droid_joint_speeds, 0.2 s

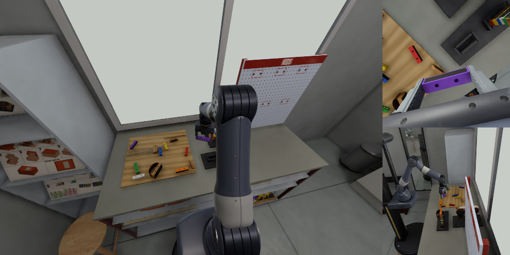R joints 7 41 81 0 59 19, 543 -53 238, 0 1 -100, -43 -90 -1, 81. Torso joints 592. Base. Head -12 43. Camera 23 137 843, 72 -15 -68, -20 -98 0

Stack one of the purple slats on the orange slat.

[0.47, -0.04, -0.16, -0.02, 0.20, -1.09, 0.36, 0.000, 0.000, 0.000, 0.00, 0.00, 0.00]
